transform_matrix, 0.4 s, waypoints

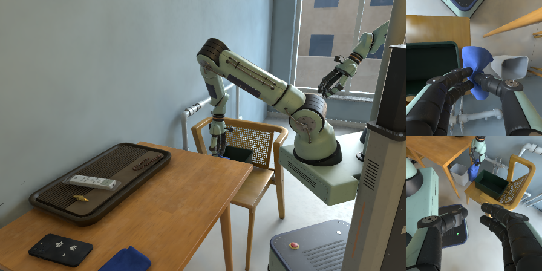R 361 -94 974, 12 61 -78, 97 -23 -3, 26, tips 0 -25 176, 15 23 178, -15 24 178. L 477 424 684, -10 10 -99, -70 70 14, 0, tips 0 12 175, 15 -11 177, -15 -10 177. Camera -782 873 1384, 87 -26 -41, -30 -95 -4
right matrix: 0.201 0.972 0.123 0.361 0.756 -0.234 0.612 -0.094 0.623 -0.030 -0.781 0.974; gripper: 0.026; thumb: 0.000 -0.025 0.176; index: 0.015 0.023 0.178; middle: -0.015 0.024 0.178
left matrix: -0.704 -0.703 -0.100 0.477 -0.710 0.697 0.100 0.424 -0.001 0.142 -0.990 0.684; gripper: 0.000; thumb: 0.000 0.012 0.175; index: 0.015 -0.011 0.177; middle: -0.015 -0.010 0.177

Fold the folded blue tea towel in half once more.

right matrix: 0.201 0.972 0.123 0.361 0.756 -0.234 0.612 -0.094 0.623 -0.030 -0.781 0.973; middle: -0.015 0.025 0.178
left matrix: -0.708 -0.706 -0.004 0.535 -0.706 0.708 0.010 0.375 -0.004 0.009 -1.000 0.644; thumb: 0.000 0.005 0.172; index: 0.015 -0.005 0.175; middle: -0.015 -0.007 0.176
